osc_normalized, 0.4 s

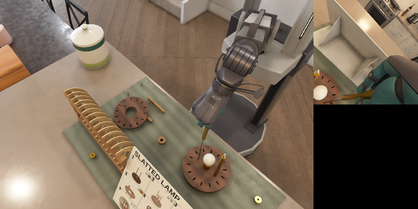R 676 235 1245, -12 -8 -99, 99 7 -13, 0, tips 16 37 122, 24 56 121, 5 46 119, -8 28 64, -17 31 56. Base. Camera 1025 435 1889, -35 -46 -81, -76 65 -5

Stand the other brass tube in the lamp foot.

[0.034, 0.003, -0.031, -0.011, 0.099, 0.001, 1.00, 0.000, 0.000, 0.000, 0.000, 0.000, 0.000, 0.000, 0.000, 0.000, 0.000, 0.000, 0.000, 0.000, 0.000, 0.000, 0.000, 0.000, 0.000]
